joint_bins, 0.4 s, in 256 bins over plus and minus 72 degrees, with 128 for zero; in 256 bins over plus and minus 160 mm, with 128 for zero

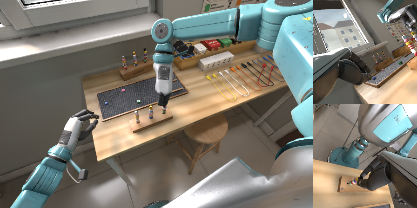R joints 102 46 -107 90 128 -83 -108, 439 -223 101, 0 1 -100, -81 58 0, 2, tips 15 33 125, 16 57 126, 6 43 74. L joints 22 28 -43 101 -15 2 55, 519 22 55, 50 -64 -59, -54 30 -79, 2, tips 15 -38 124, 21 -55 125, 4 -56 125. Torso joints 232. Base. Camera 164 -36 527, 52 -29 -80, -49 -87 0

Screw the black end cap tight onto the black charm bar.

129 137 127 136 129 144 149 0 129 132 126 129 124 127 128 128 125 128 128 128 128 128 128 128 6 128 128 128 128 128 128 128 128 128 128 128 128 128
